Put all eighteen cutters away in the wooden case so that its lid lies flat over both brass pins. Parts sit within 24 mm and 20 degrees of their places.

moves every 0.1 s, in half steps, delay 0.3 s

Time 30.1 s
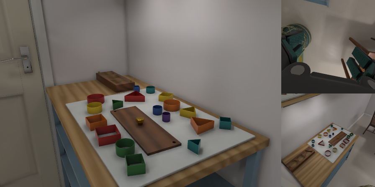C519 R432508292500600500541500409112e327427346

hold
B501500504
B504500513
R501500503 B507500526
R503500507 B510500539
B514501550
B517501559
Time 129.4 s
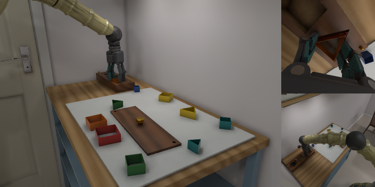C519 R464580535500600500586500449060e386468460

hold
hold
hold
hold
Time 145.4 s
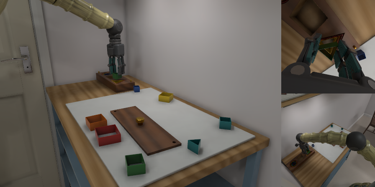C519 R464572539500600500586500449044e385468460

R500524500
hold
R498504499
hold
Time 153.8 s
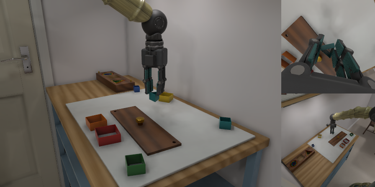C519 R509566441500600499589499455032e411448403

R454500599500504500500
R454500599e468506562
R456498597e470508559
R456498597502502501500e472512553
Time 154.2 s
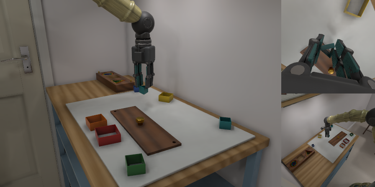C519 R499566462500600500589500454032e405449415

R456500597e473514551
R457500598
R454500599500502500500
R456500597
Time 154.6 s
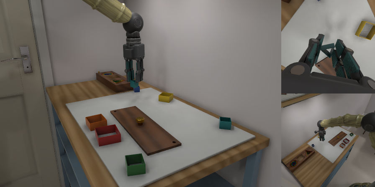C519 R490566484500600499588500452032e398451428

R456500597503502499500
R456498597
R456500597502502501500
R456500597
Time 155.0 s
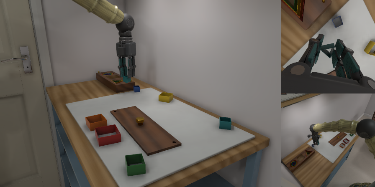C519 R480566506500600499587499451032e392455441

R460506590500502500500e477534552
R464508579e479532548
R472514560e488526535
R485518535
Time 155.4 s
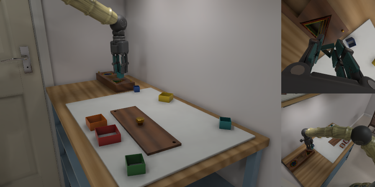C519 R470566528500600499586500450032e388461452

R492516516
hold
hold
hold
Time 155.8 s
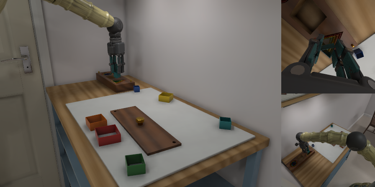C519 R465569539500600499586500449032e385468460

hold
hold
R495512504500502500500
R489524507
R491530506
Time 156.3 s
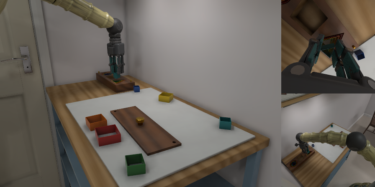C519 R465570539500600500586500449032e385468460

R496530502
R500528500
R500526500
R498516499
